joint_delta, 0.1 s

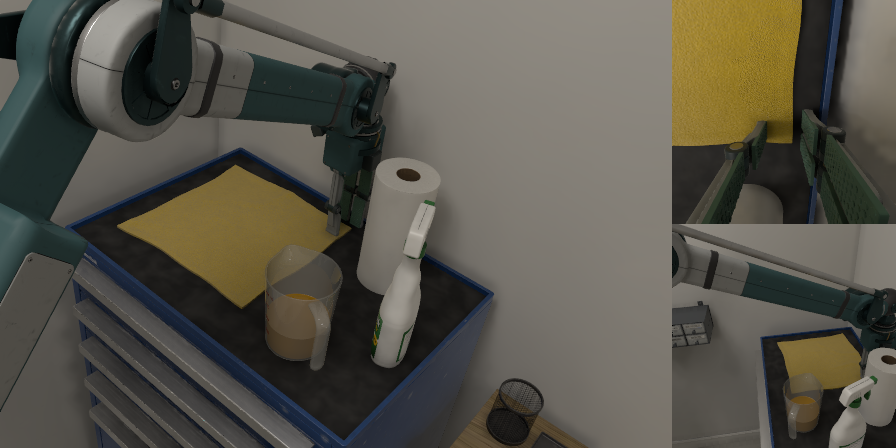R joints -11 47 115 0 90 100, 1040 200 987, 0 0 -100, 100 2 0, 47. Torso joints 168. Camera 135 -390 1776, 67 44 -60, 63 -77 13

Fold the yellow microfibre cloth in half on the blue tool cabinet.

R500499505500500500483
